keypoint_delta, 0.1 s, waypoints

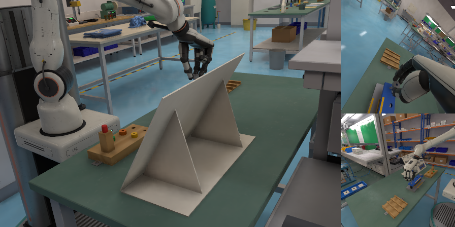R 71 336 1235, 2 100 0, 72 -1 69, 20, tips 21 46 176, 34 86 178, 9 88 178, -14 61 79, -31 60 72. Base. Camera 465, -3 37 93, 100 7 0

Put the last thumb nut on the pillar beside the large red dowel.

R498510501507499510486500490t502516495i499493498m499493497r500500500l501499501
